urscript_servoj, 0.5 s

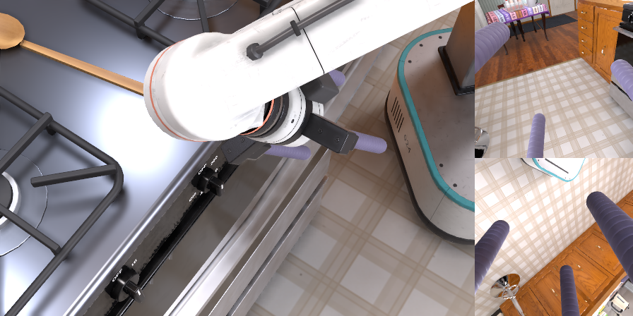R joints 135 15 -71 83 90 -144 82, 358 -590 955, -20 61 -77, -92 16 36, 91. L joints 146 52 37 129 105 -20 21, 573 15 1043, 48 -87 -7, -87 -49 7, 116. Torso joints 544. Camera 728 -753 1622, -46 6 -88, 18 98 -3
servoj([2.3588, 0.2605, -1.2395, 1.4451, 1.5755, -2.5084, 1.4277]) # right
rq_move(55) # right
servoj([2.5521, 0.9100, 0.6486, 2.2492, 1.8272, -0.3494, 0.3748]) # left
rq_move(0) # left
set_torso([0.544])

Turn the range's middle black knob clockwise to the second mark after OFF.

servoj([2.1453, 0.1645, -1.2518, 1.3741, 1.4353, -2.4755, 1.2003]) # right
rq_move(77) # right
servoj([2.5519, 0.9107, 0.6481, 2.2504, 1.8272, -0.3503, 0.3738]) # left
